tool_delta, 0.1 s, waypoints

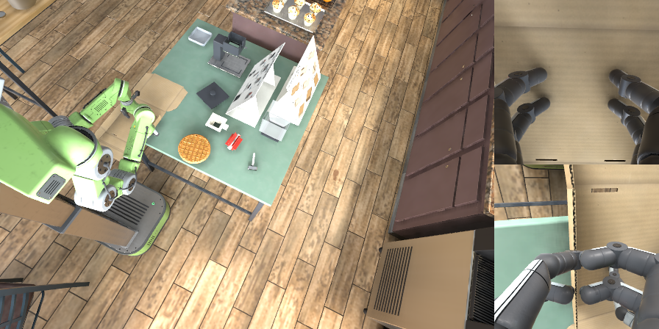R -412 1253 655, -24 96 12, -88 -26 40, 0, tips 1 14 139, 18 11 108, -18 11 108, -18 -11 108. L -487 1286 779, 0 100 0, 90 0 -43, 64, tips 18 41 147, 18 -39 146, -18 -38 146, -18 45 146. Base. Camera 2064, 10 92 37, 99 -11 0

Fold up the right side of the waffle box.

R512476500501501501500t500480510i500499500m500500500r500500502 L497500510499499499505t500500500i500494501m500507501r500501502 B500500500
